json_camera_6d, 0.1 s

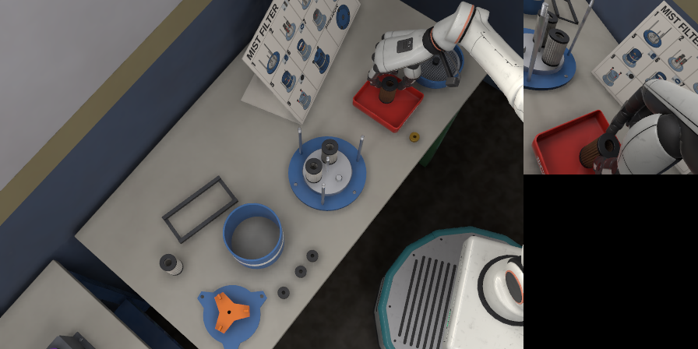R 338 -240 1488, 9 31 95, -99 -9 12, 22, tips 22 37 177, 21 95 178, 9 64 89, -14 61 79, -31 59 72. Camera 2308, -9 -31 -95
{"arm": {"position": [0.338, -0.240, 1.488], "rotation": [-0.125, 0.947, -0.297, -0.988, -0.092, 0.125], "gripper": 0.022, "thumb": [0.022, 0.037, 0.177], "index": [0.021, 0.095, 0.178], "middle": [0.009, 0.064, 0.089], "ring": [-0.014, 0.061, 0.079], "little": [-0.031, 0.059, 0.072]}}

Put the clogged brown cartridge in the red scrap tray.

{"arm": {"position": [0.338, -0.240, 1.488], "rotation": [-0.125, 0.946, -0.298, -0.988, -0.092, 0.125], "gripper": 0.020, "thumb": [0.022, 0.037, 0.177], "index": [0.021, 0.096, 0.178], "middle": [0.009, 0.064, 0.089], "ring": [-0.014, 0.061, 0.079], "little": [-0.030, 0.059, 0.072]}}
